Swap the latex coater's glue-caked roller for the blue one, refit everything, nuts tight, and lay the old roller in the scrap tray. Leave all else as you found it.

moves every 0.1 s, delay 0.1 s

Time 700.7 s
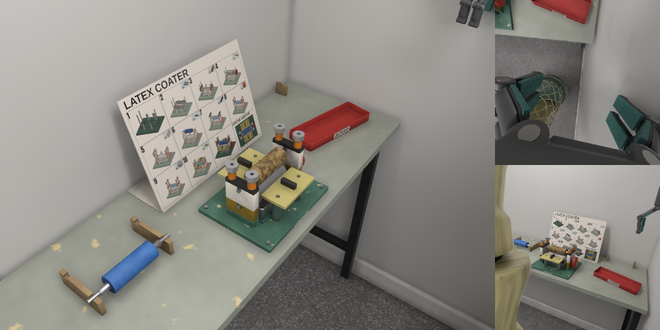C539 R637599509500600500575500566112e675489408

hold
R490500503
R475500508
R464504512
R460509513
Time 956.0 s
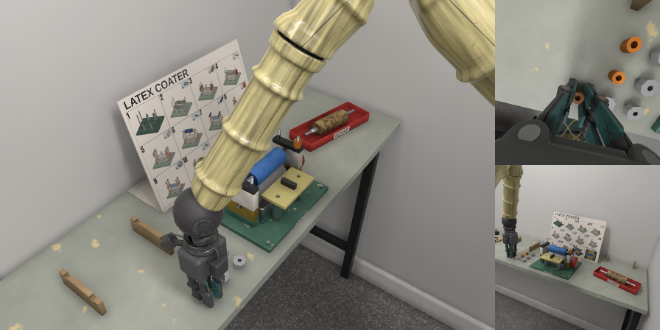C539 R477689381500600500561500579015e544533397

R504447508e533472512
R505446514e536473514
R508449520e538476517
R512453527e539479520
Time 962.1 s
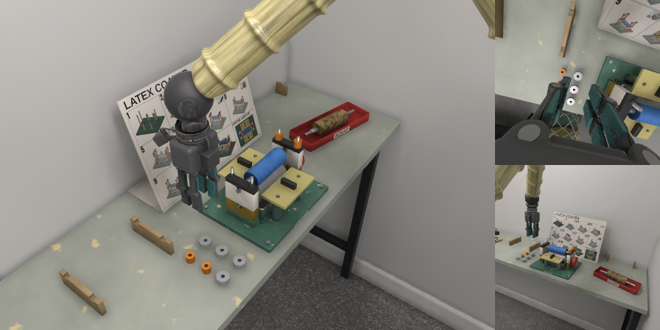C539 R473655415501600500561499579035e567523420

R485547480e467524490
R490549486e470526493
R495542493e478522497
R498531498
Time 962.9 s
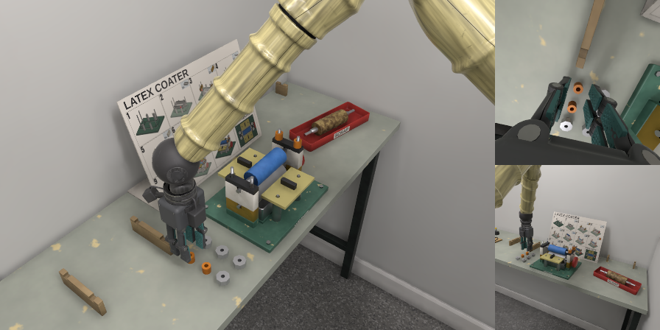C539 R465682405501600500561500579035e548539414

R501500501
hold
R501500501
hold
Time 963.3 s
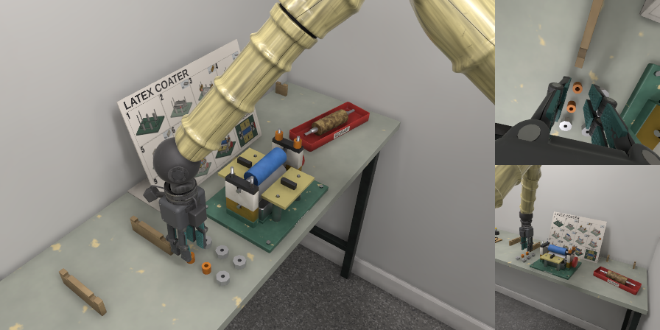C539 R465683405500600500561500579035e548538415

hold
hold
R500510500
R500520500
R500523500
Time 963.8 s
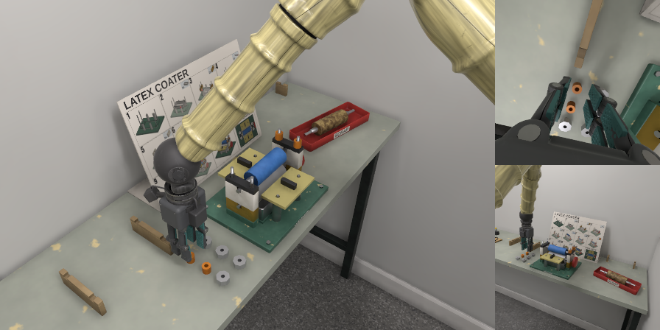C539 R465684406500600500561500579035e548539415

R500516500
R501508499
hold
hold
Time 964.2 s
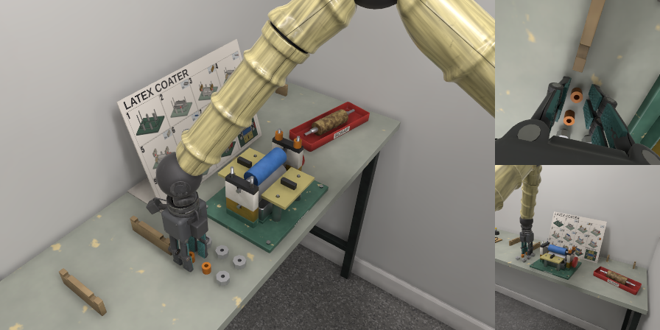C539 R466691406501600500561500579035e544543414

hold
hold
R500500499
R500499499
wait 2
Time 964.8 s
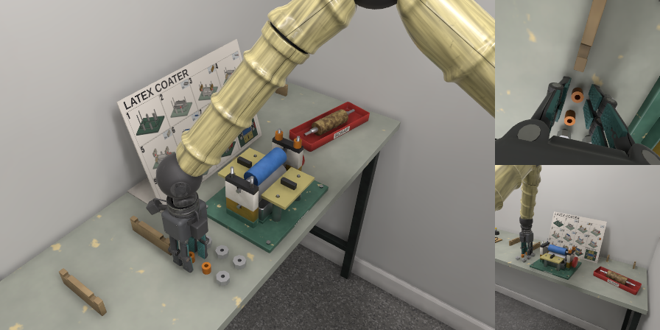C539 R465691405500600500561500579035e544543414

hold
R499500500500500500465
hold
hold
hold
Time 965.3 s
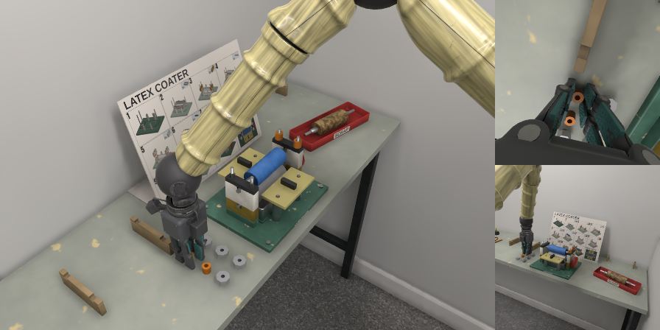C539 R465691406500600500561500579018e544543414

hold
hold
R501491500
R501476500
R500461499e518479503
